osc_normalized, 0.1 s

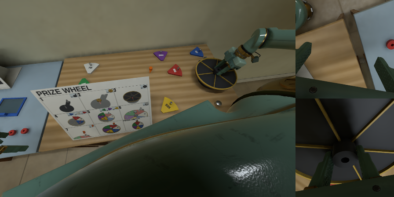R 325 -590 90, 12 26 -96, -91 41 0, 40. L 352 470 126, 0 0 -100, 74 67 0, 110. Base. Camera 116 -25 569, 39 -17 -90, -40 -91 0

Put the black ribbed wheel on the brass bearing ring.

[-0.002, 0.001, -0.051, 0.000, 0.000, 0.000, 0.52, 0.000, 0.000, 0.000, 0.000, 0.000, 0.000, -1.00, 0.000, 0.000, 0.000]
